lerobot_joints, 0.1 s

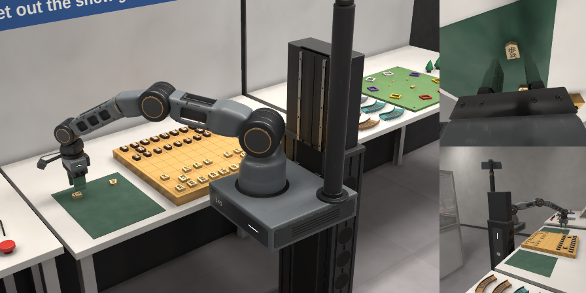R joints 50 71 47 0 62 -49, 457 -477 49, -1 0 -100, -1 -100 0, 38. Torso joints 495. Base. Camera 946 1176 968, -48 -76 -44, -84 55 -3
{"j1.pos": 50.2, "j2.pos": 71.3, "j3.pos": 46.9, "j4.pos": -0.3, "j5.pos": 62.2, "j6.pos": -49.5, "grip.pos": 40, "t1.pos": 494.9, "forward.pos": 0.0, "left.pos": 0.0, "turn_left.pos": 0.0}

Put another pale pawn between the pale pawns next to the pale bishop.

{"j1.pos": 50.2, "j2.pos": 72.1, "j3.pos": 46.3, "j4.pos": -0.1, "j5.pos": 61.5, "j6.pos": -49.5, "grip.pos": 40, "t1.pos": 495.0, "forward.pos": 0.0, "left.pos": 0.0, "turn_left.pos": 0.0}
